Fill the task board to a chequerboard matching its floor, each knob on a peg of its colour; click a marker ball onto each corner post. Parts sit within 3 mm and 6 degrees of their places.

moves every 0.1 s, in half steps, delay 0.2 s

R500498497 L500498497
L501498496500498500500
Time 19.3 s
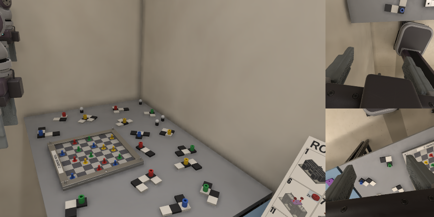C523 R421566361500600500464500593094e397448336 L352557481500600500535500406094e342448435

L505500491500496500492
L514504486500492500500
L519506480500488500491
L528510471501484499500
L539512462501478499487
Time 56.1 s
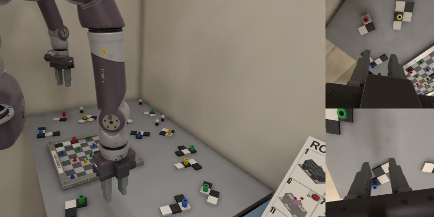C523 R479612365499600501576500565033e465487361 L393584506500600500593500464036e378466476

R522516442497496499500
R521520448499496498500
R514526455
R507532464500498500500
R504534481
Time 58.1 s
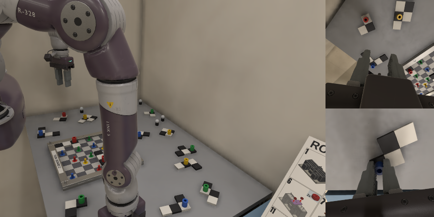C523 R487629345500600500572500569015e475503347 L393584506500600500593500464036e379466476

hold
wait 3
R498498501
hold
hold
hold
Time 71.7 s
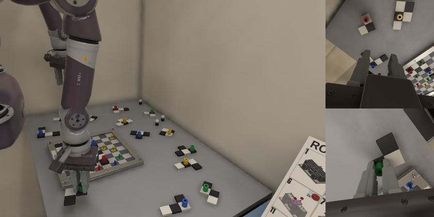C523 R452618381500600500400500506015e454491382 L393584506500600500593500464036e379465476

R508480519501534502500
R508484519500534500500
R507488522500534500500
R507490522502536499500e505492518 Le499500498
R506492520502536499500e513492523 Le498500497
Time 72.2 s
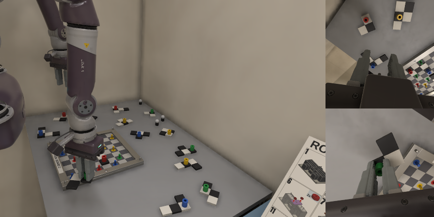C523 R455613388500600500408500538015e451486385 L393584506500600500593500464036e379465476

R506494520500534500500e512496521 Le498500497
R509496521500534500500e504498517
R507498522500536500500e505500518 Le499500498
R505498523500534500500e507500522 Le498500497
R505498523502534499500e507498522 Le498500497
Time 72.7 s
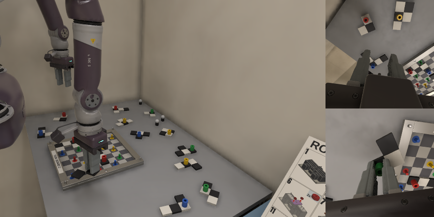C523 R457612393500600500424500565015e453485390 L393584506500600500593500464036e379465476

R507498522502534499500
R506498520501536502500
R506496520501536502500
R507496522502534499500
R507498522502534499500
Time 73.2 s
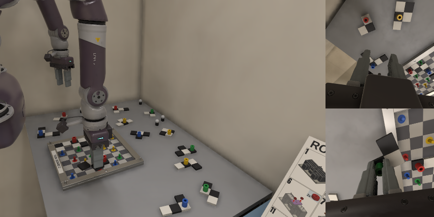C523 R459611401500600500453500589015e452485395 L393584506500600500593500464036e378466475

R507500522500536500500
R505500523500534500500
R507498524500534500500
R507496522500534500500
R506498520502536499500
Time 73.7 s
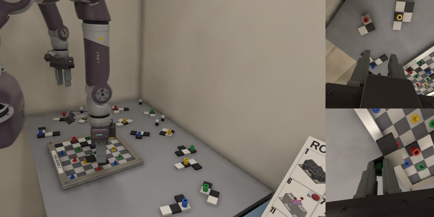C523 R460612407500600500486500599015e454485401 L393584506500600500593500464036e378466475

R509498521502536499500e494504506
R509498521500534500500e490504499 Le502498503
R510498522500534500500
R508498523500536500500
R505498523500536500500
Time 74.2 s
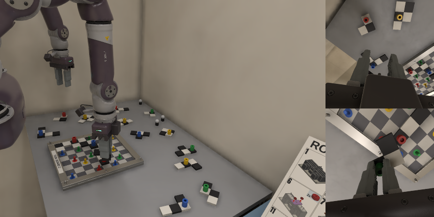C523 R463611414500600500519500598015e454486403 L393584506500600500593500464036e379465476

R504498521502536499500
R505498518502534499500
R506498520500534500500
R507498522500536500500
R509498525502536499500
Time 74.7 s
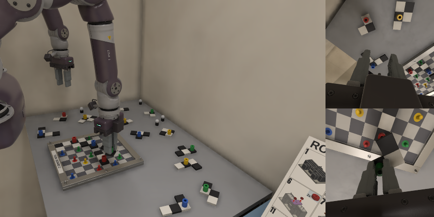C523 R464611420500600500552500586015e453487406 L393584506500600500593500464036e379465476

R508500523502534499500
R508502523500534500500
R505504523500534500500
R504506521502534499500
R505506518502532499500
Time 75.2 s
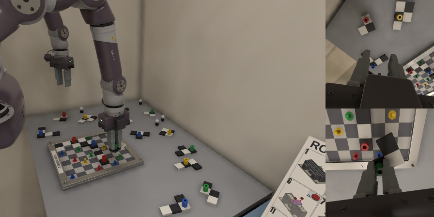C523 R467612427500600499576500566015e452489408 L393584506500600500593500464036e379465476

R505506516500530500500
R505506516500526500500
R504508514502522499500
R503512512502520499500
R504514509503518501500
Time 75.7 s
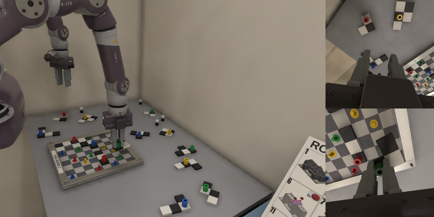C523 R468615433500600499592500539015e452493411 L393584506500600500593500464036e379465476

R502516506501514502500
R502518503500508500500
R499520498
R501516497
R499510496
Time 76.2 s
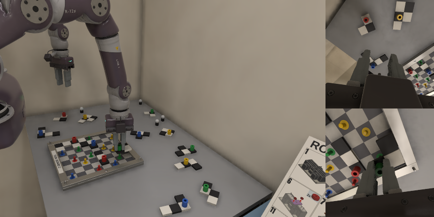C523 R469619435500600500596500529015e453497413 L393584506500600500593500464036e379465476

hold
hold
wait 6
R500500500
R499500503500502500500
R498502501
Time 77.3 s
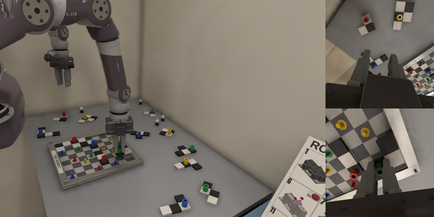C523 R469622435500600500596500529015e454499414 L393584506500600500593500464036e379465476

R499504498
R501504497
R502504499
hold
R499502498
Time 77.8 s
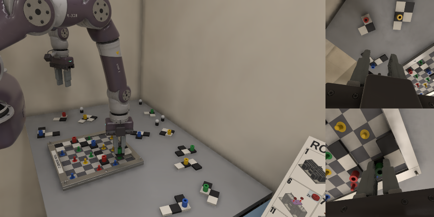C523 R469623435500600500596500528015e454501414 L393584506500600500593500464036e379465476

hold
hold
R501498497
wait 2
R499500498
R499502498500498500500
R499502498
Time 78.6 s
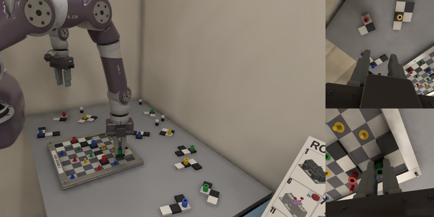C523 R469624435500600500596500528015e454501415 L393584506500600500593500464036e379465476

R499504498
R499506496
R499506496
R501506497
R499506498
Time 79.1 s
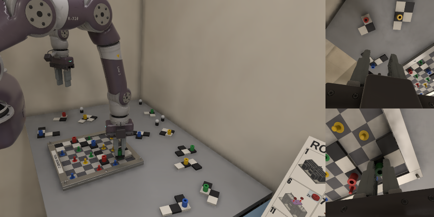C523 R469625435500600499596500529015e455503415 L393584506500600500593500464036e379465476

R499504498
R498502497
hold
hold
hold
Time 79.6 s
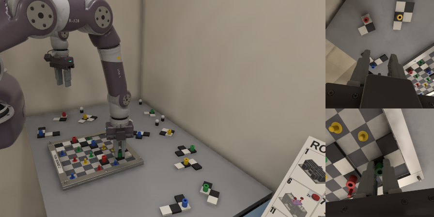C523 R469627435500600500596500529015e455504415 L393584506500600500593500464036e379465476

R501498497500500500519
hold
hold
hold
hold
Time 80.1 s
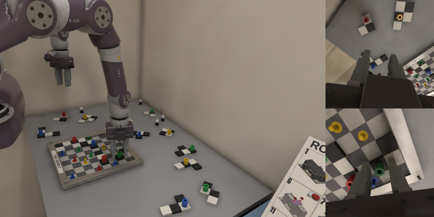C523 R469627435500600499596500529034e455504415 L393584506500600500593500464036e379465476

hold
R499494498
R499486498
R501474497
R501464494500498500500
R508456490500492500500
R518456483500486500500
R527466472500478500500
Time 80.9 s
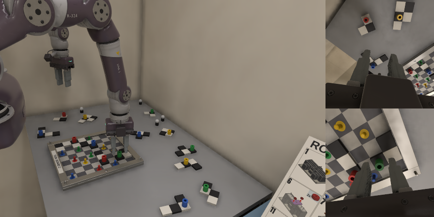C523 R469622435500600500595500530034e454499414 L393584506500600500593500464036e379465476

R535476465500470500500
R537486461500466500500
R537492459500466500500
R539496457500466500500
R542500458500466500500
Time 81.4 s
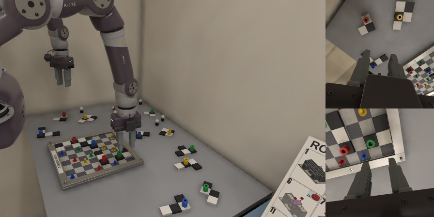C523 R478613427500600500584500554034e459492405 L393584506500600500593500464036e379466476

R543500460499466498500
R541498461499464498500
R540496459500464500500
R540496459500466500500
R541498461499466498500
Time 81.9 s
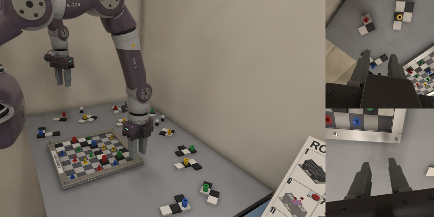C523 R490613416500600500561500579034e467493396 L393584506500600500593500464036e379465476

R540500462499466498500
R538498460500466500500
R539496457500466500500
R543496457499464498500
R542498455499464498500
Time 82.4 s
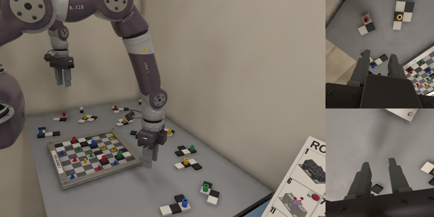C523 R502613405500600501531500595034e474494388 L393584506500600500593500464036e379465476

R542498458499466498500
R541498461500466500500
R540500462500468500500
R538502463499470498500
R536504467499470498500
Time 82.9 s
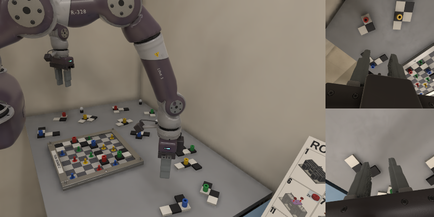C523 R513613394500600501501499600034e478496381 L393584506500600500593500464036e379465476

R532506469499472498500
R528510470499476498500
R526516471500478500500
R524522475500480500500
R518526481499482498500
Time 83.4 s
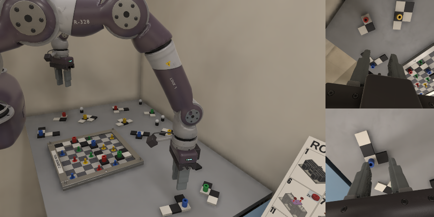C523 R523615384500600500471500596034e484503373 L393584506500600500593500464036e379465476

R513532487499488498500
R506534494502494499500
R501532497
R499526498499500498500
R497520499
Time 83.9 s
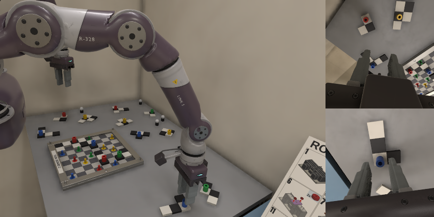C523 R527624381499600501460499592034e486512372 L393584506500600500593500464036e379465476

R498516501
R498512501
R498506501
hold
hold
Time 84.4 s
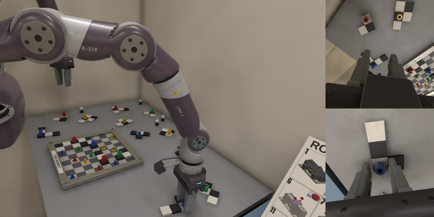C523 R527629381500600500460500592034e487516372 L393584506500600500593500464036e379465476

R499498498500500500466
hold
hold
hold
hold
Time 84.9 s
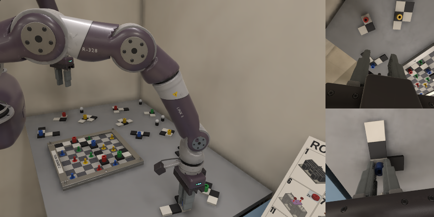C523 R527630381500600500460500592015e487516372 L393584506500600500593500464036e379465476

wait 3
R497498499
hold
R498498501
R498498501
hold
R497496499
R497492499
R497484499
R500474500
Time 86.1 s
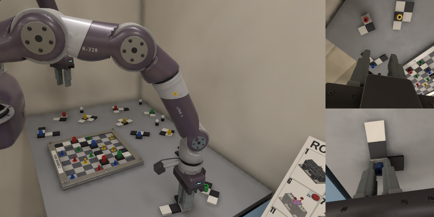C523 R527629381500600500460500592015e487515372 L393584506500600500593500464036e379465476

R498464501
R491452501500504500500
R479444502500510500500
R458446509501516502500
R436454516501524502500
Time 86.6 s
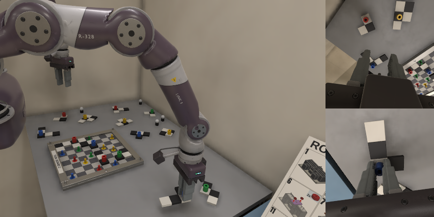C523 R525618382501600500463500593015e484505372 L393584506500600500593500464036e379465476

R420470517499532503500
R408486517499534503500
R410496516501534502500
R413500514501536502500
R414500516501536502500
